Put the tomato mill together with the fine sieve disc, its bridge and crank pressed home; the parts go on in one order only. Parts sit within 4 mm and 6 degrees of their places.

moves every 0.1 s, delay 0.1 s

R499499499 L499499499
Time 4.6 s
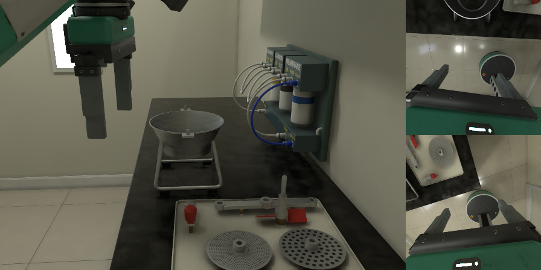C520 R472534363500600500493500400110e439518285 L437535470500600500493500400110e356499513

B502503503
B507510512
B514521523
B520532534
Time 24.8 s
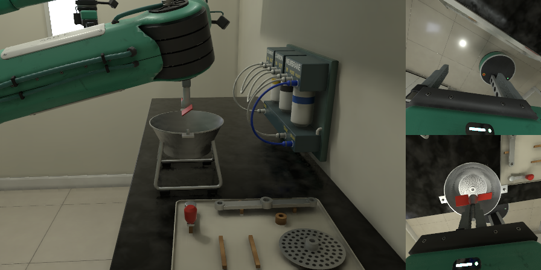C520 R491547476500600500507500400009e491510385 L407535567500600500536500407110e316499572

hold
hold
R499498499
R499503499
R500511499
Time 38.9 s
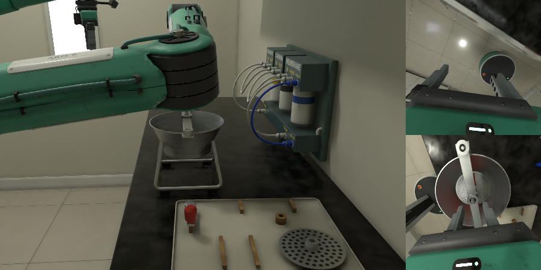C520 R491559470500600500600500506042e494519376 L407536567500600500536500407110e316499572

R502504437e502505442
R503512437500500501492e498509441
R504523438e495517441
R504530442e492520444
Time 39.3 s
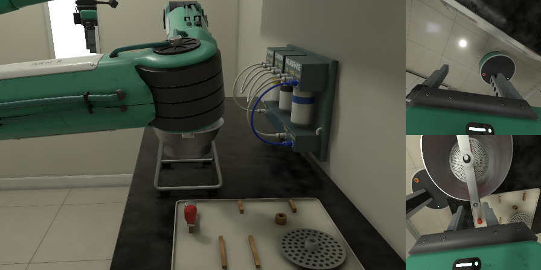C520 R492562446500600501600500506034e493523350 L407536567500600500536500407110e316499572

R505537447e489521447
R505543455499501500500e488522457 Le502500499
R505544468e491522470
R504540480e493518481
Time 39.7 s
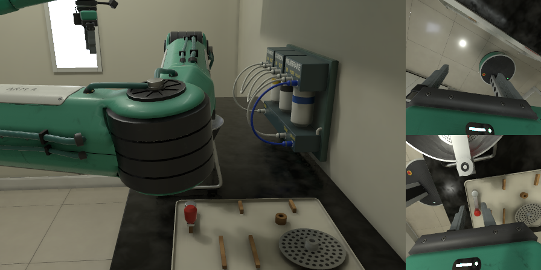C520 R494578426500600500600500506034e488532332 L407535567500600500537500407110e316499572

R502532490
R500520496
R499510499
R499503499
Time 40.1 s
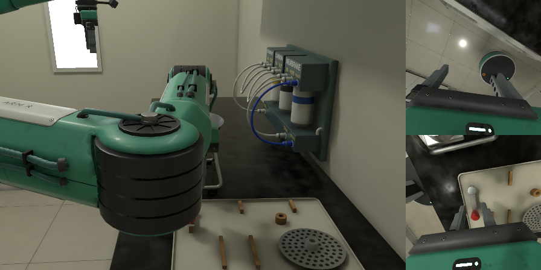C520 R495590422500600500600500505034e487536329 L407535567500600500536500407110e316499572

hold
hold
R499506499
R499515498500501500500
R499524498500502500500
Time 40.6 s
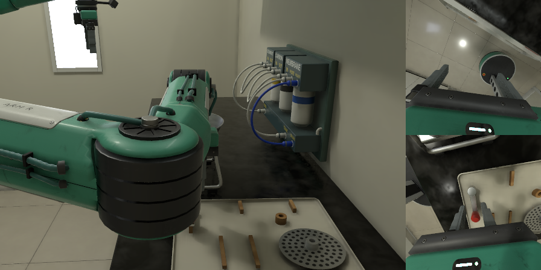C520 R495592422500600500600500505034e487538329 L407535567500600500536500407110e316499572

R499527498501503500500
R499525498
R499519497
R500514498
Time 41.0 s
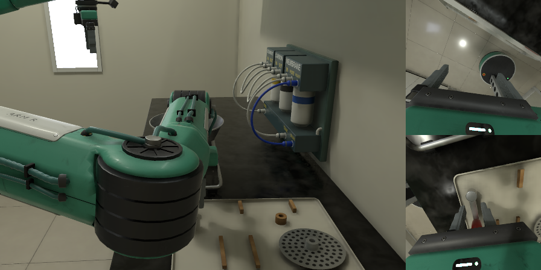C520 R495602421500600500600500502034e486543329 L407535567500600500536500407110e316499572

R500511499
hold
hold
R499499499
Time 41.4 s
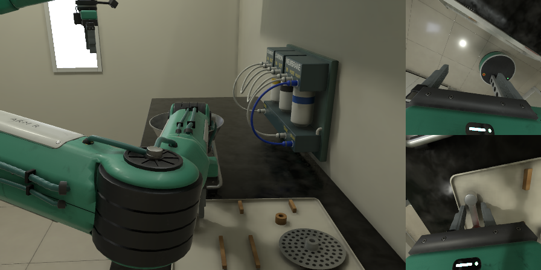C520 R495606421500600500600500502034e486544329 L407535567500600500536500407110e316499572

R499500499500500500466
hold
hold
hold
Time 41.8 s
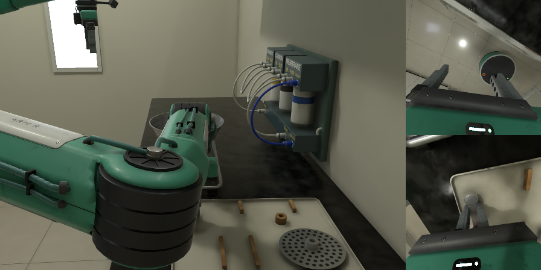C520 R495607421500600500600500502015e486544329 L407535567500600500536500407110e316499572

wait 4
R499491499
R499482499e502490501
R499472499e502485501
R499465500500502500500
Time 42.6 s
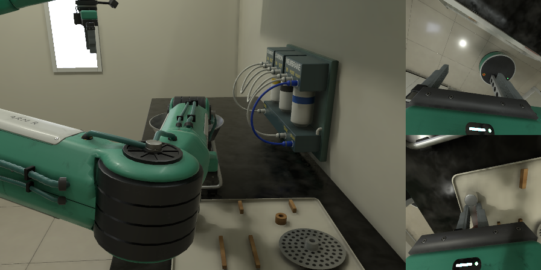C520 R495601421500600500600500502015e487541328 L407536567500600500536500407110e316499572

R500454502500509500500
R499448504500517500500
R499447505500525500500
R498449506500529500500e504475510 Le502499500
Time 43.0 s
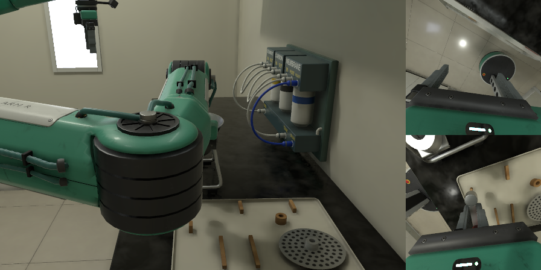C520 R495580423500600500598500480015e488533330 L407535567500600500536500407110e316499572

R497453508500531500500
R496454513500531500500
R495458520500531500500
R494462526500531500500
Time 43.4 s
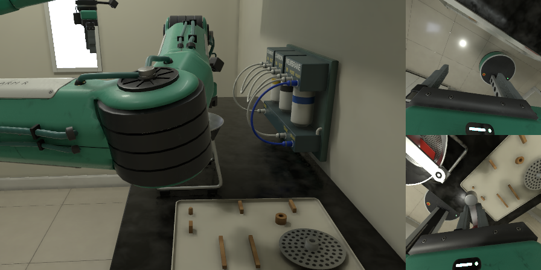C520 R493562429500600500580500440015e490523337 L407535567500600500536500407110e316499572

R492470534500531500500e507478537
R491479539500531500500e506480542
R490488543500531500500e505485545
R490494545501531500500e504490546
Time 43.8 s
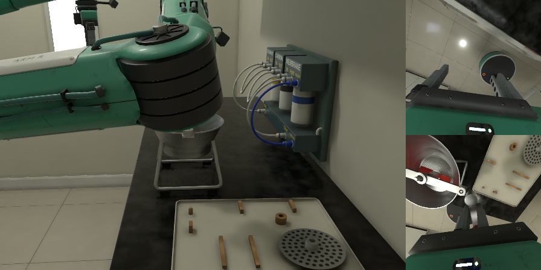C520 R490553445500600499546499411015e492515354 L407536567500600500536500407110e316499572

R490499548501531500500e502492548
R491502549501528500500e500494550
R491504548500519500500e497496549
R491502545501510500500
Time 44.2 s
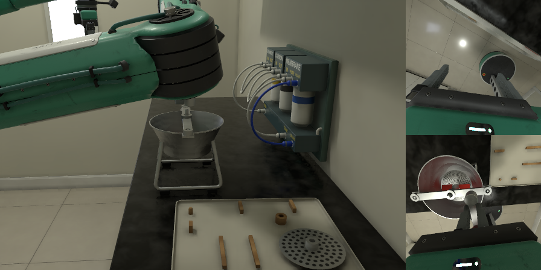C520 R487553466500600499510499400015e493512374 L407535567500600500536500407110e316499572

R493502533
R495500522
R498500509
hold
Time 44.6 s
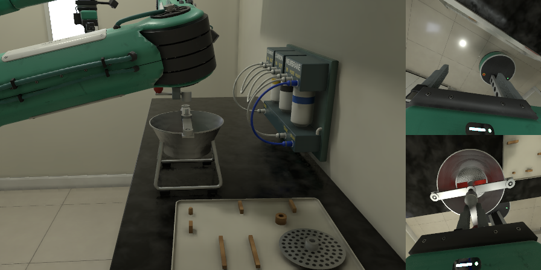C520 R485554476500600500506500400015e491512384 L407535567500600500536500407110e316499572

hold
hold
hold
R499501498
R499503498
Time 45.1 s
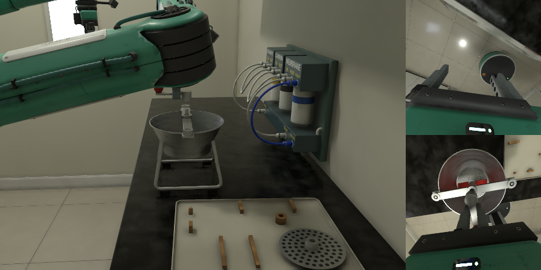C520 R485554476500600500507500400015e491512384 L407535567500600500536500407110e316499572

R499504498
R499504498
R499505498
R499505499
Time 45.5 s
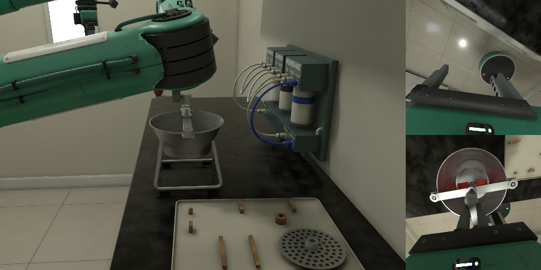C520 R485556476500600500507500400015e492513384 L407535567500600500536500407110e316499572

R498505499
R498504499
R499504498
R500504498
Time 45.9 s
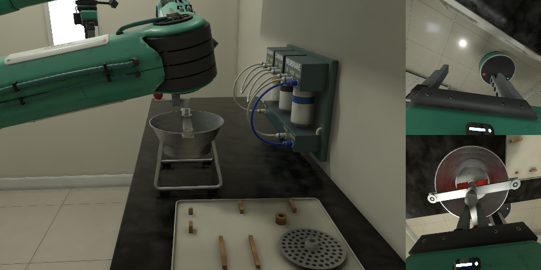C520 R485559476500600500507500400015e492515384 L407535567500600500536500407110e316499572

R500504498
R500503498
R500504498
R499505498
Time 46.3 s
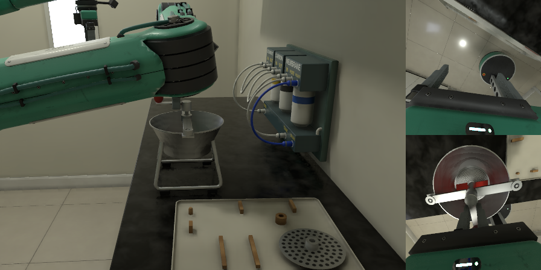C520 R485561476500600500507500400015e492516383 L407535567500600500536500407110e316499572

R499505498
R499504499
R500504499
R499505498
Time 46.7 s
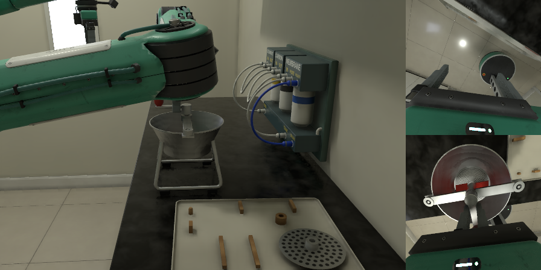C520 R485563476500600500507500400015e492517383 L407535567500600500536500407110e316499572

hold
R500499499
R500499499
hold
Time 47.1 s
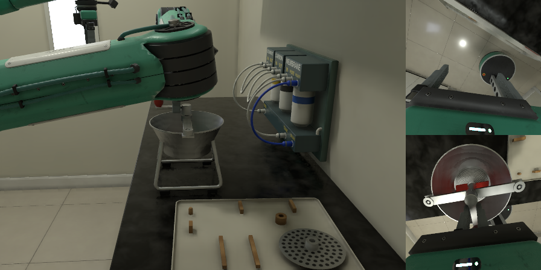C520 R485563476500600500507500400015e492517383 L407536567500600500536500407110e316499572

hold
hold
hold
R499497498
R499495498
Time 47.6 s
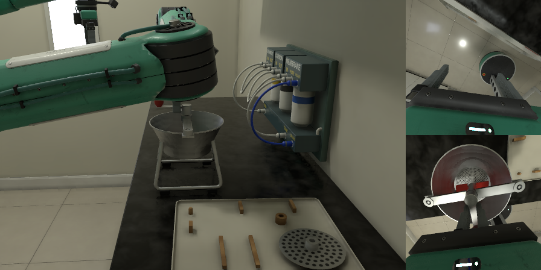C520 R485563476500600500507500400015e492517383 L407535567500600500536500407110e316499572

R499495498
hold
hold
hold
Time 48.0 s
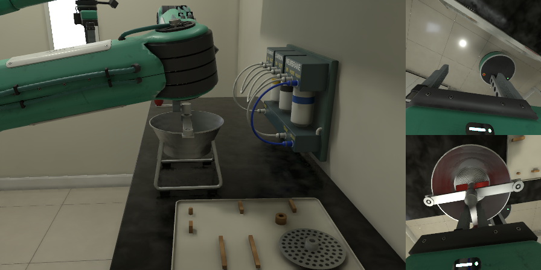C520 R485562476500600500507500400015e492517383 L407535567500600500536500407110e316499572

hold
R499500498
R499503498500500499519
hold
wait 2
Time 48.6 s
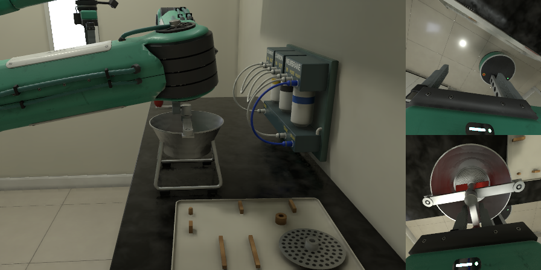C520 R485563476500600500507500400034e492517383 L407535567500600500536500407110e316499572

R500498499
R499491499
R499481498
R498469498
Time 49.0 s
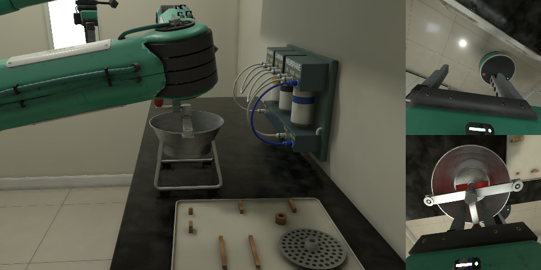C520 R485559476500600500507500400034e492515383 L407535567500600500536500407110e316499572

R497461499500500500540
R487456499500500500540
R475456499500500500540e492475507
R462467498500500500540e492477507
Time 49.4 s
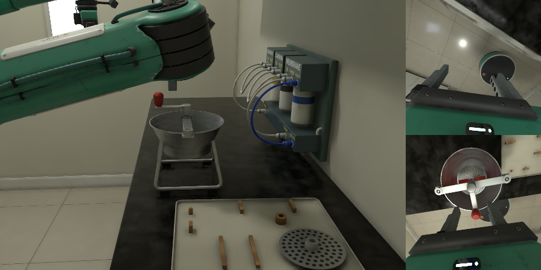C520 R480543476500600500507500400080e490506385 L407535567500600500536500407110e316499572

R453478497500500500530
R451487495
R456491494
R467494494
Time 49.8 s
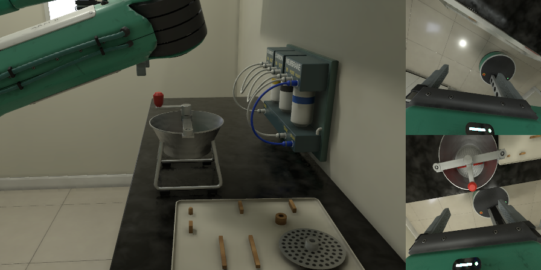C520 R461536475501600500507500400110e487500388 L407535567500600500536500407110e316499572

R477496495
R489498497
R496499498
hold
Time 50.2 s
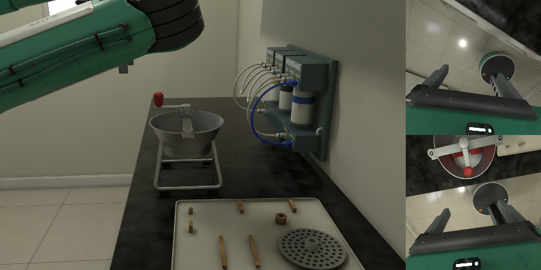C520 R455535474500600500506500400110e487499389 L407535567500600500536500407110e316499572

hold
hold
hold
hold
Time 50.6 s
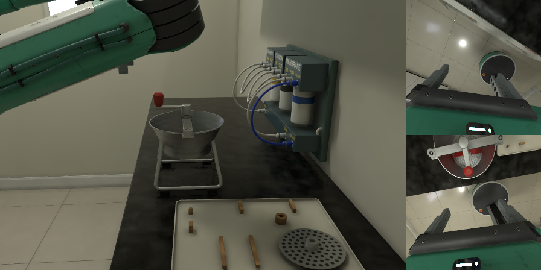C520 R455535474500600500507500400110e487499389 L407535567500600500536500407110e316499572

hold
hold
hold
hold
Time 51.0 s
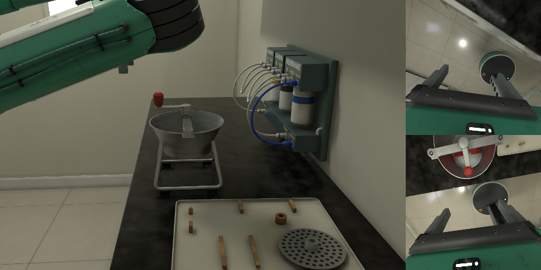C520 R455535474500600500507500400110e487499389 L407535567500600500536500407110e316499572

done
